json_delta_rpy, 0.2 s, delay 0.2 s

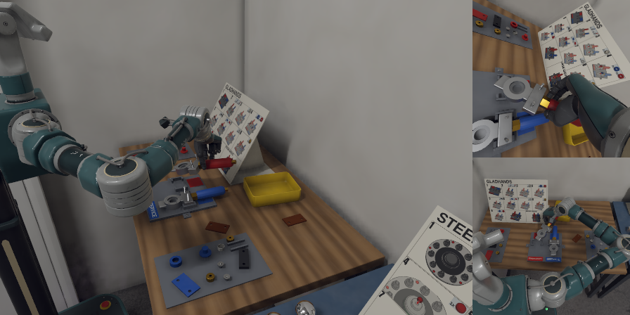R 505 -217 1007, 0 -1 -100, 73 68 0, 24, tips 11 26 124, 21 64 125, 2 66 125, -10 43 56, -22 42 51. Base. Camera 51 -1087 1530, 49 74 -46, 83 -56 -1

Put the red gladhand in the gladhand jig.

{"arm": {"position": {"x": -6.2, "y": 25.0, "z": -1.5}, "rotation": {"roll": -0.2, "pitch": -0.1, "yaw": 10.3}, "grip": 0.09}}
